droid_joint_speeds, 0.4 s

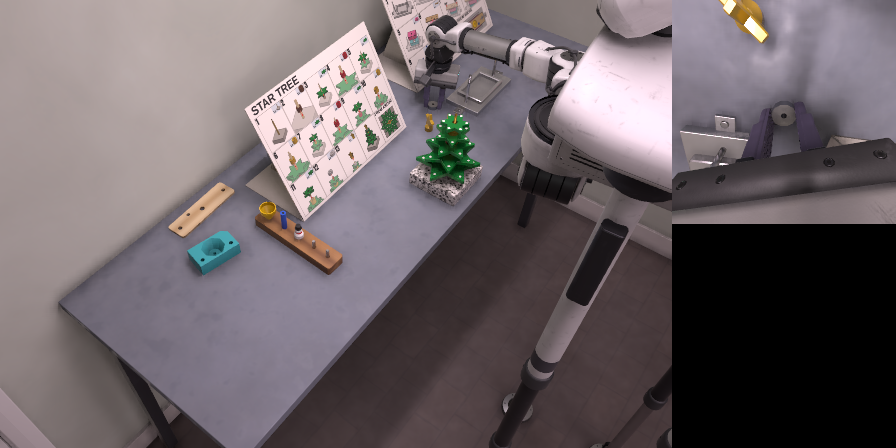R joints 82 81 -98 71 -96 80 -117, 668 -439 815, 0 0 -100, 95 31 0, 26. Torso joints 686. Base. Camera 113 850 1948, 36 -53 -77, -83 -56 -1

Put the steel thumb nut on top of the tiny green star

[0.17, 0.19, 0.15, 0.41, 0.10, 0.22, -0.04, 0.85, -0.001, 0.000, 0.000, 0.000]
